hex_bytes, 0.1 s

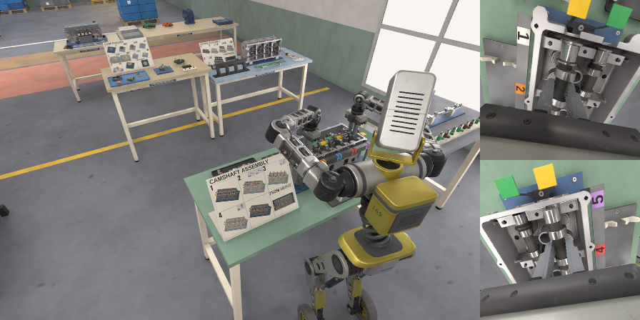R 615 842 1296, 0 100 -1, 46 0 -89, 20. L 332 842 1149, 0 100 0, -46 1 89, 20. Base. Camera 1042, -2 62 78, 100 3 0

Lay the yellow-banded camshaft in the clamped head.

7FC7FE80A800800800FFF801807811800800800FFF800800800
